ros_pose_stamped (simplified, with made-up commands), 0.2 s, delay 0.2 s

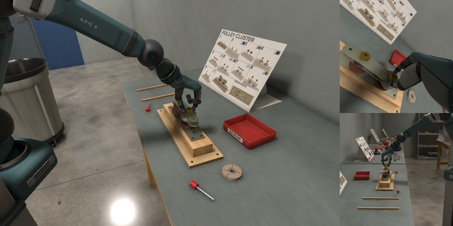R 325 -507 130, 0 0 -100, 44 -90 0, 10, tips 13 30 125, 17 64 126, 7 45 69. Base. Camera -323 -593 505, 84 20 -51, 19 -98 -7
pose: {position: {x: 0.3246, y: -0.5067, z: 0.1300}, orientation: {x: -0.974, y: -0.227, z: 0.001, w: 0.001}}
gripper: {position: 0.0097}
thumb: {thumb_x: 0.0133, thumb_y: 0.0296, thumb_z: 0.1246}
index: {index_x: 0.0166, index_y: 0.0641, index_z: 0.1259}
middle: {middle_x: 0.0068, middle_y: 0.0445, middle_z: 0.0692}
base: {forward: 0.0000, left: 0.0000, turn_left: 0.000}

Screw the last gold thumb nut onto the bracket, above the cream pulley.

pose: {position: {x: 0.3243, y: -0.5065, z: 0.1298}, orientation: {x: -0.974, y: -0.227, z: 0.002, w: 0.001}}
gripper: {position: 0.0174}
thumb: {thumb_x: 0.0158, thumb_y: 0.0240, thumb_z: 0.1241}
index: {index_x: 0.0146, index_y: 0.0691, index_z: 0.1255}
middle: {middle_x: 0.0068, middle_y: 0.0445, middle_z: 0.0684}
